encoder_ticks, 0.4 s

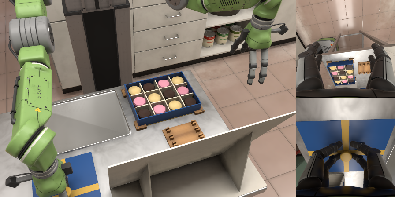R joints 3 40 22 29 144 110 -40, 662 -231 909, 0 -1 -100, -100 -3 0, 18, tips 19 -15 147, 18 19 146, -18 20 147, -18 -19 147. L joints 29 -13 79 52 75 -165 -141, 448 400 1035, 0 0 -100, 99 -13 0, 126, tips 19 73 147, 18 -74 146, -18 -74 146, -18 74 146. Torso joints 786. Base. Camera 1014 -100 1630, -64 19 -75, 28 96 1
2085,2503,2297,2374,3691,3295,1589,18,19,-15,147,18,19,146,-18,20,147,-18,-19,147,2377,1901,2952,2638,2898,175,440,126,19,73,147,18,-74,146,-18,-74,146,-18,74,146,786,0,0,2048

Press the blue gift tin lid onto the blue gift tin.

2085,2500,2300,2375,3690,3297,1588,5,19,-7,147,18,12,146,-18,21,147,-18,-20,147,2377,1900,2953,2638,2899,174,440,126,19,73,147,18,-74,146,-18,-74,146,-18,74,146,786,0,0,2048
